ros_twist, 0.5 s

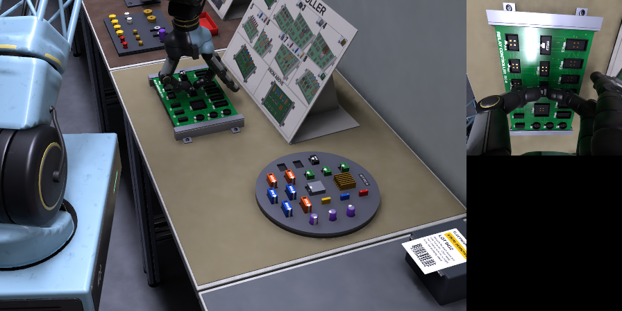R 286 709 40, 3 3 -100, 96 29 4, 7, tips 0 -18 157, 30 95 176, 0 13 159, -30 103 173. Camera 346 -684 919, 2 79 -62, 100 -3 0

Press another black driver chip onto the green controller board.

twist: {linear: {x: 0.001, y: 0.000, z: 0.009}, angular: {x: 0.00, y: 0.00, z: 0.00}}
gripper: {position: 0.010}
thumb: {thumb_x: 0.000, thumb_y: -0.016, thumb_z: 0.005}
index: {index_x: 0.000, index_y: 0.000, index_z: 0.000}
middle: {middle_x: 0.000, middle_y: 0.023, middle_z: 0.010}
ring: {ring_x: 0.000, ring_y: -0.009, ring_z: 0.005}
